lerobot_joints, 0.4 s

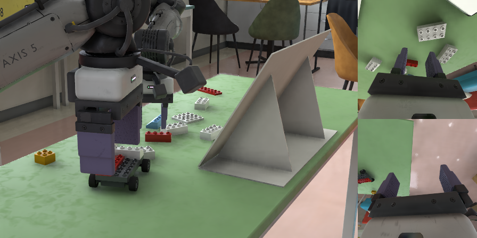R joints 27 61 -17 123 74 -114 41, 401 -382 921, 0 0 -100, 0 -100 0, 94. L joints 58 52 -92 136 57 -84 9, 306 190 775, 0 -2 -100, -97 -23 0, 44. Torso joints 269. Base. Camera 602 -986 1151, -19 94 -29, 98 20 2
{"right_j1.pos": 27.1, "right_j2.pos": 60.6, "right_j3.pos": -17.4, "right_j4.pos": 123.0, "right_j5.pos": 73.7, "right_j6.pos": -114.0, "right_j7.pos": 40.8, "right_grip.pos": 100, "left_j1.pos": 58.1, "left_j2.pos": 52.4, "left_j3.pos": -92.3, "left_j4.pos": 136.0, "left_j5.pos": 56.6, "left_j6.pos": -84.4, "left_j7.pos": 8.6, "left_grip.pos": 46, "t1.pos": 269.0, "forward.pos": 0.0, "left.pos": 0.0, "turn_left.pos": 0.0}

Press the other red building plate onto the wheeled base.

{"right_j1.pos": 27.1, "right_j2.pos": 60.6, "right_j3.pos": -17.5, "right_j4.pos": 123.0, "right_j5.pos": 73.6, "right_j6.pos": -114.0, "right_j7.pos": 40.8, "right_grip.pos": 100, "left_j1.pos": 57.3, "left_j2.pos": 67.6, "left_j3.pos": -90.2, "left_j4.pos": 131.7, "left_j5.pos": 60.0, "left_j6.pos": -75.7, "left_j7.pos": -2.1, "left_grip.pos": 46, "t1.pos": 269.0, "forward.pos": 0.0, "left.pos": -0.2, "turn_left.pos": 0.0}
